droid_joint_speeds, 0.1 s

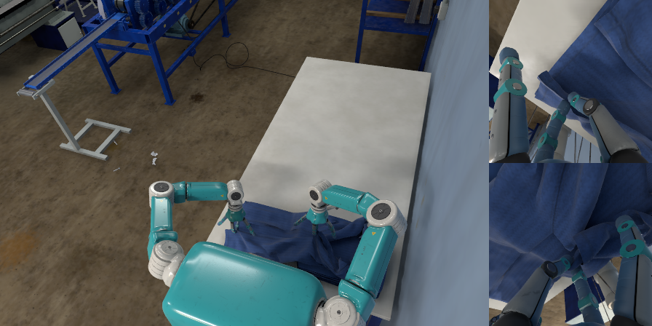R joints 100 36 -103 87 -63 68 63, 446 -105 140, -18 1 -98, -98 3 18, 0, tips 0 -5 126, 76 0 121, 0 7 128, -83 0 119. L joints 66 53 -77 100 -89 83 57, 398 231 57, -25 0 -97, 97 -2 -25, 0, tips 0 5 126, 83 0 119, 0 -8 125, -85 0 118. Torso joints 469. Base. Camera -335 -261 1425, 59 32 -74, 37 -92 -11

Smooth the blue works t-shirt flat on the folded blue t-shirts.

[-0.10, -0.12, 0.00, -0.26, -0.01, 0.03, -0.14, 1.00, 0.000, 0.000, 0.000, 0.000, 0.000, 0.000, 0.000, 0.000, 0.000, 0.000, 0.000, 0.000, 0.02, -0.08, 0.00, -0.23, 0.02, 0.02, -0.15, 1.00, 0.000, 0.000, 0.000, 0.000, 0.000, 0.000, 0.000, 0.000, 0.000, 0.000, 0.000, 0.000, 0.000, 0.000, 0.000, 0.00]
